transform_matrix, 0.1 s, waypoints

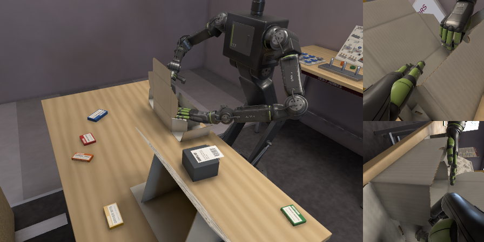R 483 -153 49, 70 -3 -72, 6 100 2, 0, tips 15 41 124, 20 53 126, 4 53 126, -12 52 121, -28 50 109. L 460 81 22, 37 -43 -82, -59 58 -57, 31, tips 57 -103 75, 27 -143 97, 4 -154 102, -18 -145 97, -40 -123 85. Base. Camera 1045 998 729, -44 -72 -53, -87 50 3
right matrix: -0.713 0.061 0.698 0.483 0.058 0.998 -0.029 -0.153 -0.699 0.020 -0.715 0.049; gripper: 0.000; thumb: 0.015 0.041 0.124; index: 0.020 0.053 0.126; middle: 0.004 0.053 0.126; ring: -0.012 0.052 0.121; little: -0.028 0.050 0.109
left matrix: -0.722 -0.585 0.369 0.460 -0.691 0.579 -0.432 0.081 0.039 -0.567 -0.823 0.022; gripper: 0.031; thumb: 0.057 -0.103 0.075; index: 0.027 -0.143 0.097; middle: 0.004 -0.154 0.102; ring: -0.018 -0.145 0.097; little: -0.040 -0.123 0.085
base: 0.000 0.000 0.000

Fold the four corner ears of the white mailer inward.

right matrix: -0.714 0.063 0.697 0.482 0.057 0.998 -0.031 -0.153 -0.698 0.018 -0.716 0.048; thumb: 0.023 0.063 0.114; index: 0.019 0.036 0.119; middle: 0.004 0.048 0.123; ring: -0.012 0.049 0.120; little: -0.027 0.049 0.109
left matrix: -0.694 -0.573 0.435 0.460 -0.719 0.563 -0.407 0.079 -0.012 -0.596 -0.803 0.004; ring: -0.018 -0.146 0.097; little: -0.039 -0.123 0.085
